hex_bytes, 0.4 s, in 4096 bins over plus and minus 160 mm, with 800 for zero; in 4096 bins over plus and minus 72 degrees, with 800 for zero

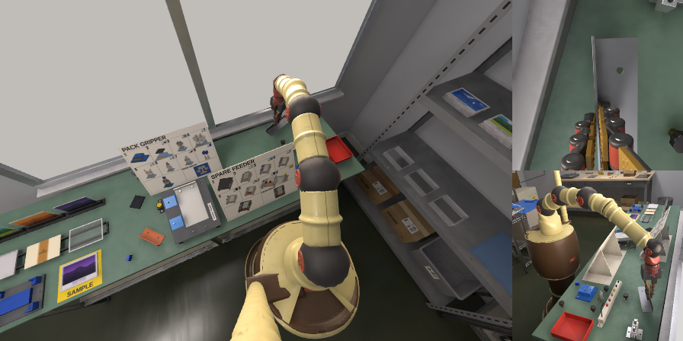R 129 875 822, 0 100 0, 70 0 -71, 2. Base. Camera 956, 0 88 47, 100 0 0

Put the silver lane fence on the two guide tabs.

4E790C5FF800800800FFE800800800
